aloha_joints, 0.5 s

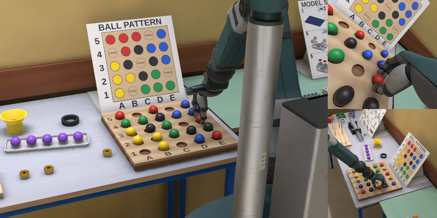R joints 14 27 113 2 0, 610 -120 802, 3 -1 -100, 97 -24 3, 25, tips 15 27 124, 24 67 125, 6 66 126. Torso joints 485. Base. Camera -686 645 1570, 80 -40 -44, -44 -90 1
[0.241, 0.468, 1.973, 0.028, 0.000, 0.26, 0.015, 0.027, 0.124, 0.024, 0.067, 0.125, 0.006, 0.066, 0.126, 0.485, 0.000, 0.000, 0.000]

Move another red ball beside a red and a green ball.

[0.218, 0.428, 1.940, 0.102, 0.001, 0.10, 0.016, 0.033, 0.124, 0.024, 0.065, 0.125, 0.006, 0.061, 0.125, 0.485, 0.000, 0.000, 0.000]
